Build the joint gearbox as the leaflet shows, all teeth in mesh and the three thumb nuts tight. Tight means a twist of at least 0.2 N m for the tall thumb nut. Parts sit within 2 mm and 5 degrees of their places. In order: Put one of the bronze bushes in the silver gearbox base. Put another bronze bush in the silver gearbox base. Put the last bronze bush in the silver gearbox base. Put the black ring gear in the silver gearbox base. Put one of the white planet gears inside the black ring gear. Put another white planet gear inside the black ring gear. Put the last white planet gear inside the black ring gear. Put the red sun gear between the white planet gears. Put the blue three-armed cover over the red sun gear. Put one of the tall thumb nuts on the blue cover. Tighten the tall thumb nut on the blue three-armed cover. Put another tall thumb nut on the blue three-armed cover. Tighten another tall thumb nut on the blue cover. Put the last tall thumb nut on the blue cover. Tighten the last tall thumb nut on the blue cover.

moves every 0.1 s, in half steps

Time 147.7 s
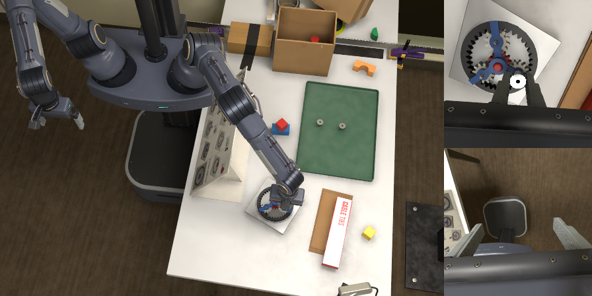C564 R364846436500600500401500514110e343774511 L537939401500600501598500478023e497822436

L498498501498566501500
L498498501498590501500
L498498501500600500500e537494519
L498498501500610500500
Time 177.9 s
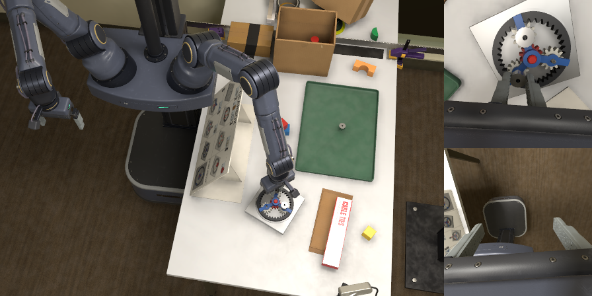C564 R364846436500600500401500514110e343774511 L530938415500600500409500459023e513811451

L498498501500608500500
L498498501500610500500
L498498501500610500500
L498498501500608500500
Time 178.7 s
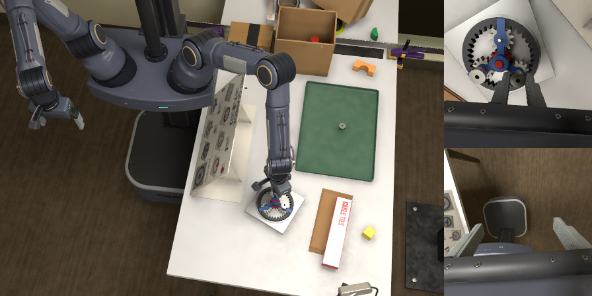C564 R364846436500600500401500514110e343774511 L530938415500600500465500594023e525815459

L498498501501608502500
L498498501501610502500
L499498503500608500500
L499498503500606500510
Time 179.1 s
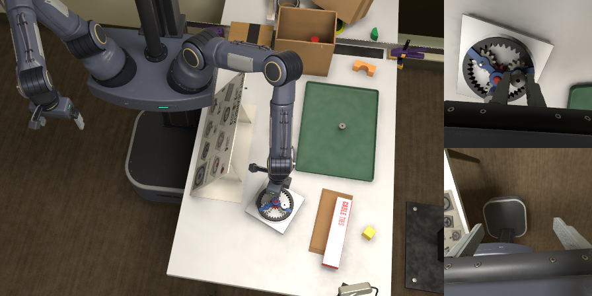C564 R364846436500600500401500514110e343774511 L530938415500600500545499589023e531818464

L499498503500596500507
L498498501500582500500
L498498501500548500500
L498498501500518500500
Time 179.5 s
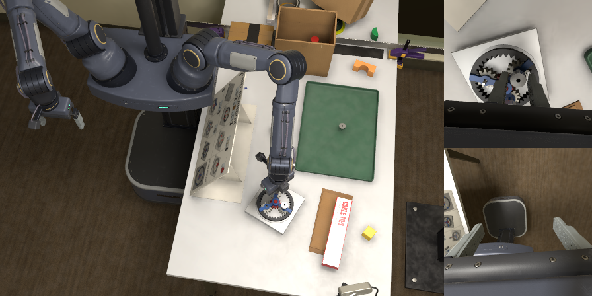C564 R364846436500600500401500514110e343774511 L530938415500600501581499558030e534820466

hold
hold
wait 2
L499498503500468500500
L499498503500434500500
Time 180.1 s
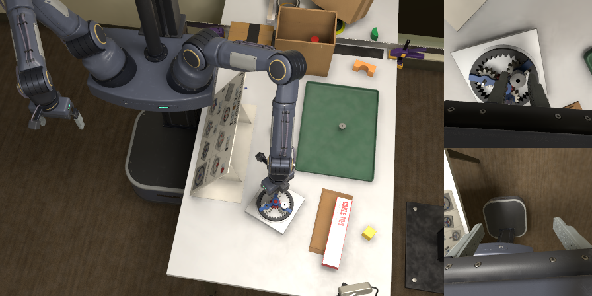C564 R364846436500600500401500514110e343774511 L530938415500600501576499565030e533820466

L498498501499410498500e485488488
L498498501499396498500
L499498503500390500500
L498496501500390500500
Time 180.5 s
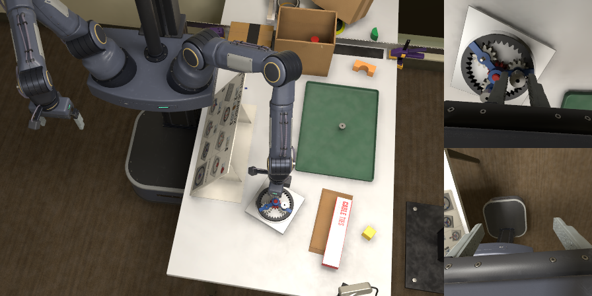C564 R364846436500600500401500514110e343774511 L530938415500600501513499599030e530817463

L498498501499392498500
L498498501499392498500
L499498503500390500500
L498498501500390500500
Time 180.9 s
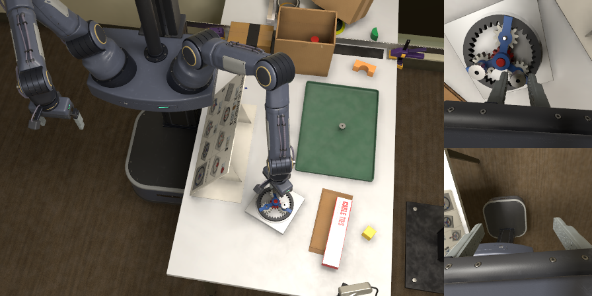C564 R364846436500600500401500514110e343774511 L530938415500600500437500578030e524814458

L498498501500390500500
L498498501499390498500
L499498503500390500500
L498498501500392500500
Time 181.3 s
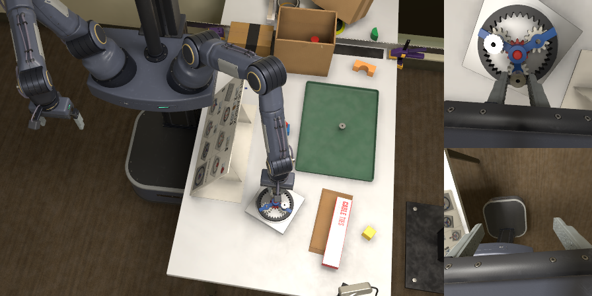C564 R364846436500600500401500514110e343774511 L530938415500600500400500507030e518812454

L499498503500392500500
L498498501500392500500
L499498503500392500500
L498498501499390498500
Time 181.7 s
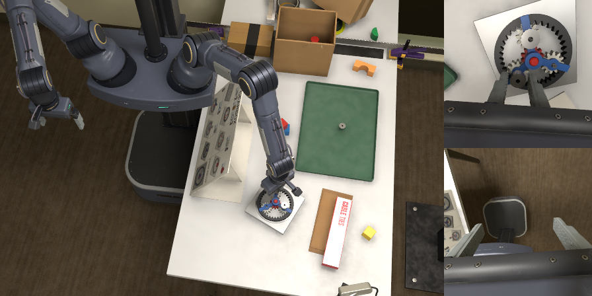C564 R364846436500600500401500514110e343774511 L530938415500600500426500433030e511811449

L499498503499390498500
L498498501500392500500
L498498501500392500500
L498498501500392500500
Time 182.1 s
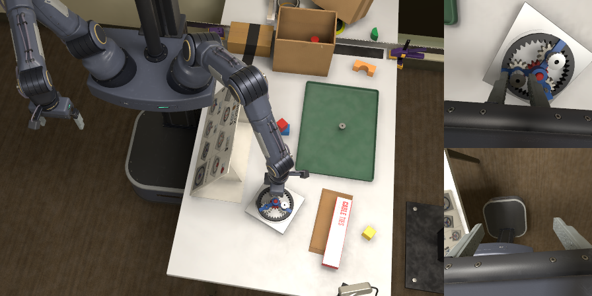C564 R364846436500600500401500514110e343774511 L530938415500600500498500400030e504812445

L499498503500390500500
L499498503499392498500
L499500503499390498500e469508482
L499498503500394500470
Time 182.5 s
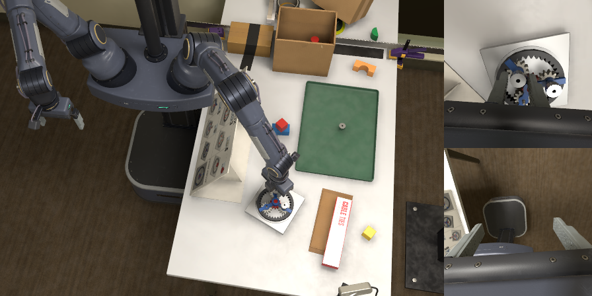C564 R364846436500600500401500514110e343774511 L530938415501600500573500431030e497813441

L499498503500404500500
L498498501500418500500
L498498501500452500500
hold
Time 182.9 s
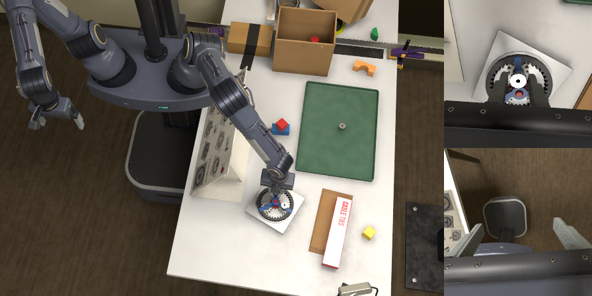C564 R364846436500600500401500514110e343774511 L530938415500600501598500482030e492815438

hold
hold
hold
hold
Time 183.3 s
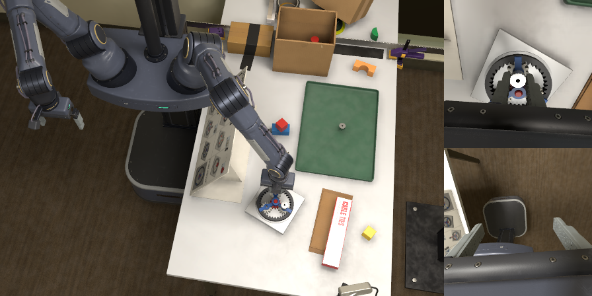C564 R364846436500600500401500514110e343774511 L530938415500600501598500482023e492815438

L499500503500532500500
L499500503500566500500
L499500503500590500500
L499500503500602500500
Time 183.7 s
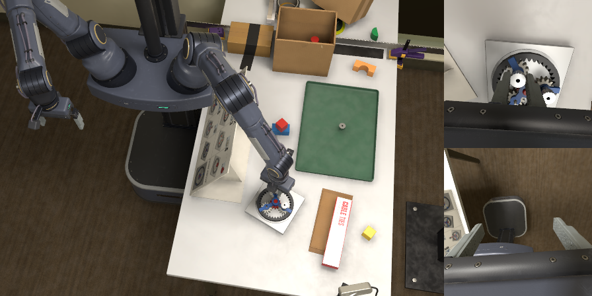C564 R364846436500600500401500514110e343774511 L530938415501600501578500437023e495813440

L499500503500606500500
L499500503501610502500
L499500503501610502500
L499500503501608502500
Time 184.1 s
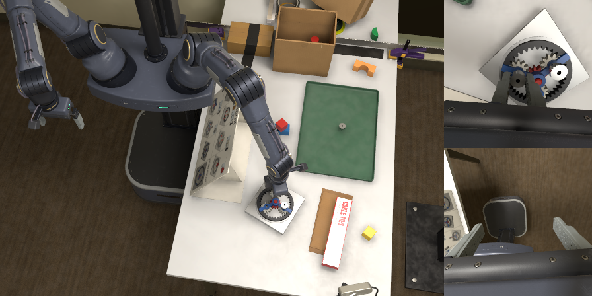C564 R364846436500600500401500514110e343774511 L530938415501600501506501400023e502812444

L499500503500610500500
L499500503500608500500
L499500503501608502500
L499500503501610502500
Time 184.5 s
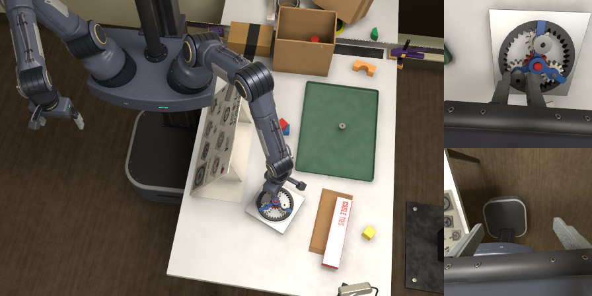C564 R364846436500600500401500514110e343774511 L530938415500600501431501427023e509811448

L499500503501610502500
L499498503500608500500
L499498503500608500500
L499498503500606500500
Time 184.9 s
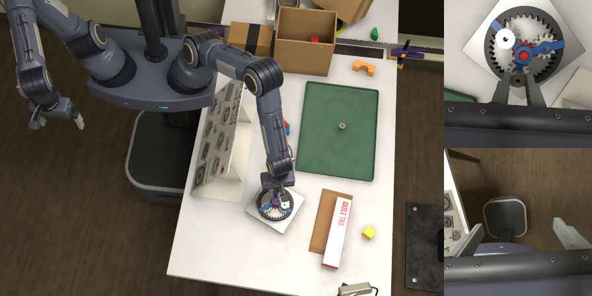C564 R364846436500600500401500514110e343774511 L530938415501600500400501499023e516812453

L499498503500610500500
L499498503501610502500
L499498503501610502500
L499498503500606500500
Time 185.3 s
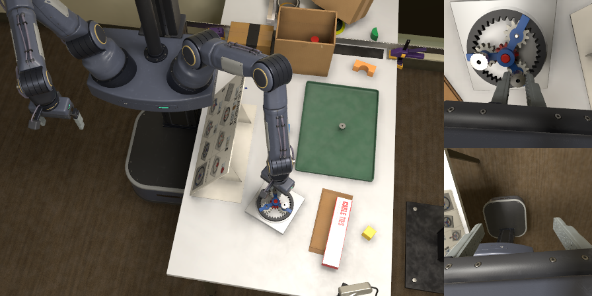C564 R364846436500600500401500514110e343774511 L530938415500600500431500572023e522814457

L499498503500608500500
L499498503500610500500
L499498503500608500500
L499498503500610500500
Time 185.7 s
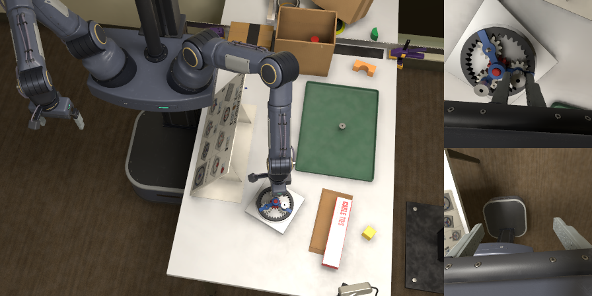C564 R364846436500600500401500514110e343774511 L530938415501600500505500600023e528816461

L499498503500612500500
L499498503500610500510
L499498503500596500508e524520518
L499498503500582500500
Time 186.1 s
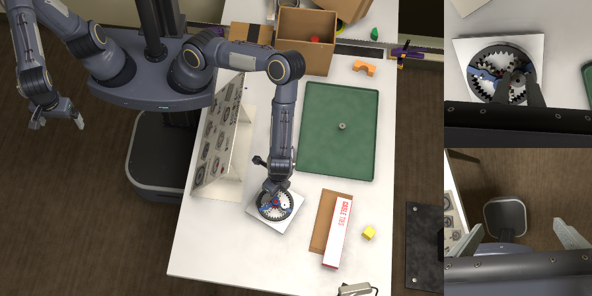C564 R364846436500600500401500514110e343774511 L530938415501600500572499569030e533819466

L499498503500548500500
L497500499500518500500
hold
hold
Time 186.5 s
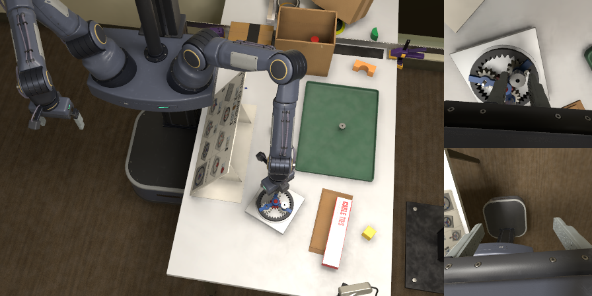C564 R364846436500600500401500514110e343774511 L530938415501600500582499557031e534821467

hold
hold
L499498503500468500500
L499498503500434500500
L498496501500410500500
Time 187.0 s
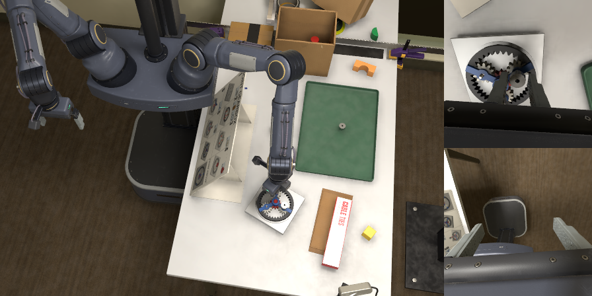C564 R364846436500600500401500514110e343774511 L530938415500600500560499580031e533820465

L498496501500396500500
L498498501500392500500
L498498501499390498500
L499498503499392498500
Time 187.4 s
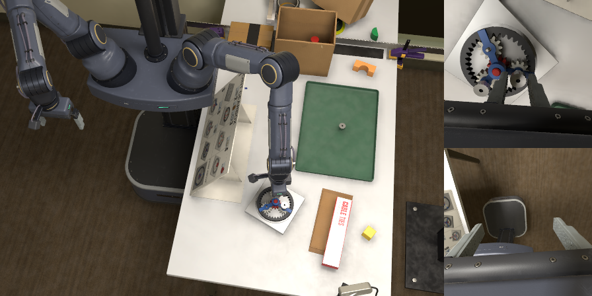C564 R364846436500600500401500514110e343774511 L530938415501600500483500599031e528816461

L499498503500390500500
L498498501500390500500
L498498501500390500500
L499498503500390500500
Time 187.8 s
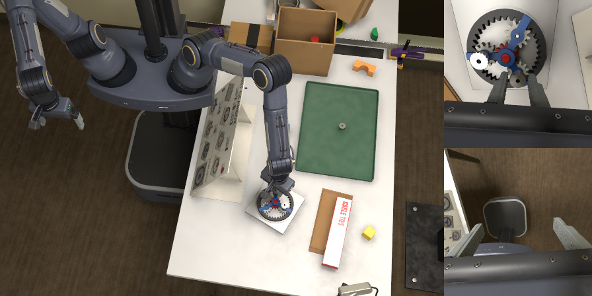C564 R364846436500600500401500514110e343774511 L530938415500600500417500556031e522814457

L499498503499392498500
L498496501499390498500
L498498501500390500500
L498498501500392500500e476498482
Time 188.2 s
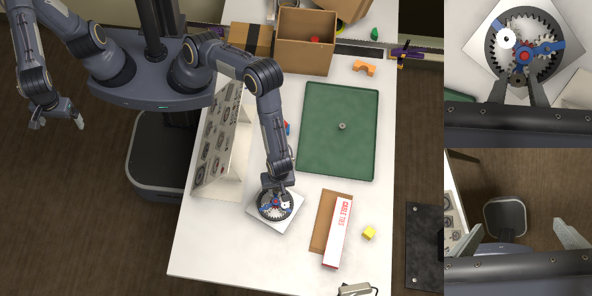C564 R364846436500600500401500514110e343774511 L530938415500600500403500478031e516812453

L498498501500390500500
L499498503500390500500
L499498503500392500500
L498498501500390500500
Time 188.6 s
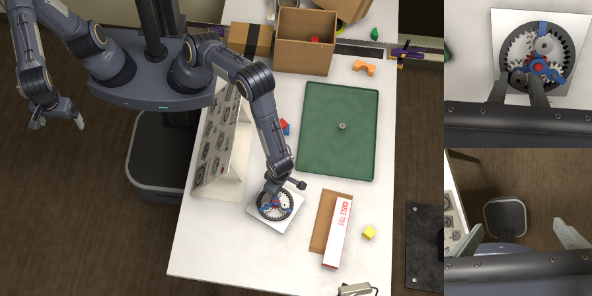C564 R364846436500600500401500514110e343774511 L530938415500600501450501414031e510811449

L498498501499394498500
L499498503499390498500
L499500503500392500500
L499500503500390500500
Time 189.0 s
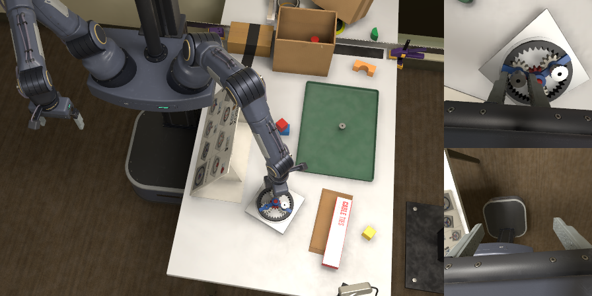C564 R364846436500600500401500514110e343774511 L530938415500600501529501404031e503812444

L499498503500392500500
L499498503499392498500
L500498500499394498469
L498498501500402500500
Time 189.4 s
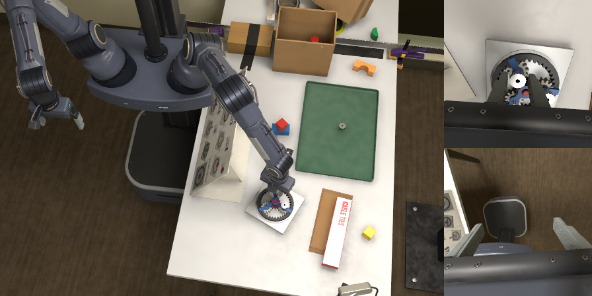C564 R364846436500600500401500514110e343774511 L530938415500600500589500454031e495814440

L498498501500420500500
L499498503499452498500
hold
hold
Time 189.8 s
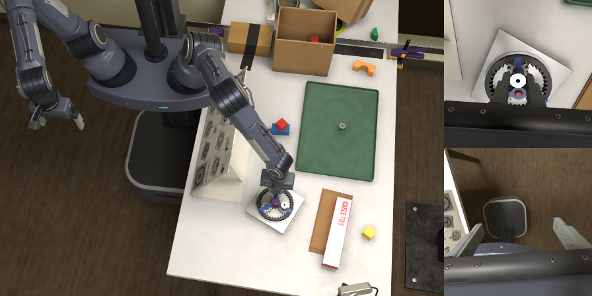C564 R364846436500600500401500514110e343774511 L530938415500600500598500482023e492815438

hold
hold
L499498503500532500500
L499498503500566500500
L499498503500590500500
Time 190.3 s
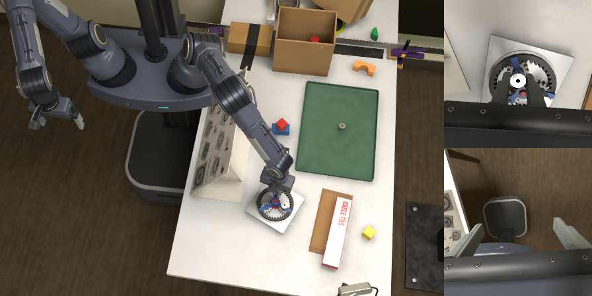C564 R364846436500600500401500514110e343774511 L530938415500600500588500452023e494814439

L499498503500602500500
L499498503501608502500
L499498503501610502500
L499498503500608500500
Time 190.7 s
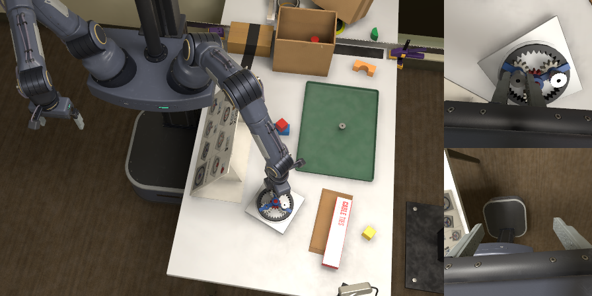C564 R364846436500600500401500514110e343774511 L530938415500600500527500404023e501812443

L499498503500610500500
L499498503500610500500
L499498503501608502500
L499498503501610502500
